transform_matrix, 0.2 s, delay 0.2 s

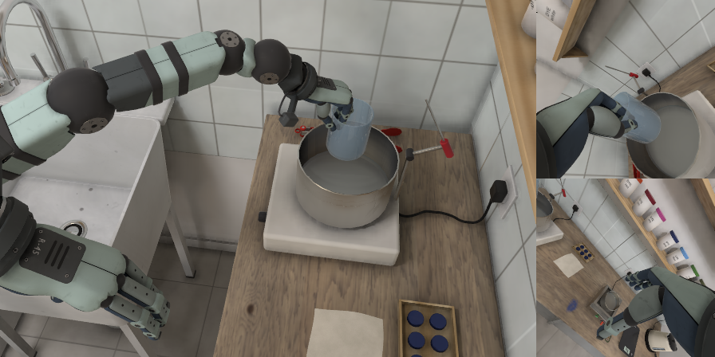R 469 62 529, 0 0 -100, 100 0 0, 81, tips 13 -10 103, 18 89 104, 3 90 105, -11 90 102. L 672 548 309, 15 6 -99, -92 -37 -16, 0, tips 12 -33 104, 14 -44 105, 4 -42 105, -10 -44 102. Camera 650 -110 958, -10 62 -78, 99 15 -1
right matrix: 0.000 1.000 -0.002 0.469 1.000 0.000 -0.002 0.062 -0.002 -0.002 -1.000 0.529; gripper: 0.081; thumb: 0.013 -0.010 0.103; index: 0.018 0.089 0.104; middle: 0.003 0.090 0.105; ring: -0.011 0.090 0.102
left matrix: 0.373 -0.916 0.149 0.672 -0.928 -0.368 0.056 0.548 0.004 -0.159 -0.987 0.309; gripper: 0.000; thumb: 0.012 -0.033 0.104; index: 0.014 -0.044 0.105; middle: 0.004 -0.042 0.105; ring: -0.010 -0.044 0.102

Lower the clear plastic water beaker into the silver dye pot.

right matrix: 0.000 1.000 -0.001 0.469 1.000 0.000 -0.001 0.062 -0.001 -0.001 -1.000 0.529
left matrix: 0.373 -0.916 0.149 0.671 -0.928 -0.368 0.057 0.548 0.003 -0.160 -0.987 0.290; gripper: 0.001; thumb: 0.010 -0.054 0.094; index: 0.017 -0.030 0.099; middle: 0.004 -0.039 0.103; ring: -0.009 -0.040 0.100
